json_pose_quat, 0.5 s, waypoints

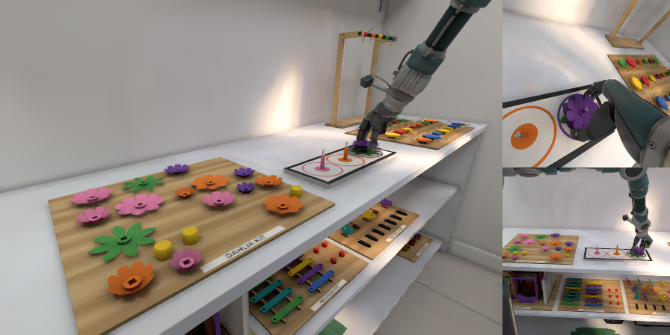R 262 -698 44, 15 16 -98, 51 -86 -6, 71, tips 16 2 125, 24 90 125, 6 87 125, -10 41 60, -21 40 55. Base. Camera 100 158 261, 54 -77 -35, -82 -57 -2
{"arm": {"position": [0.262, -0.698, 0.044], "rotation": [0.056, -0.959, -0.262, -0.093], "gripper": 0.071, "thumb": [0.016, 0.002, 0.125], "index": [0.024, 0.090, 0.125], "middle": [0.006, 0.087, 0.125], "ring": [-0.010, 0.041, 0.060], "little": [-0.021, 0.040, 0.055]}, "base": [0.000, 0.000, 0.000]}

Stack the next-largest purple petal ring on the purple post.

{"arm": {"gripper": 0.072, "thumb": [0.016, 0.001, 0.124], "middle": [0.006, 0.087, 0.126]}}
